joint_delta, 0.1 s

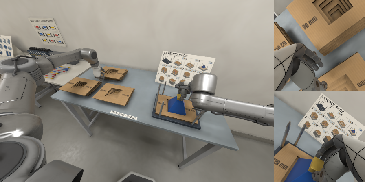R joints 64 57 -66 132 39 -89 92, 606 -145 141, 9 4 -100, 99 -8 9, 32, tips 15 26 134, 26 74 135, 7 75 135, -11 46 60. L joints 71 71 -75 61 -83 67 1, 759 494 117, 80 -4 -60, 60 -3 80, 38, tips 14 -23 134, 26 -78 136, 7 -78 135, -11 -43 71. Torso joints 695. Base. Head 14 41. Camera 138 22 551, 72 18 -66, 25 -97 0

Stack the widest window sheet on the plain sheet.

R488511514503500523505485t501528491i498485496m499486495r500499501 L500499500499501501499501t500500500i499500499m500500500r500500500 B500500500 E499500
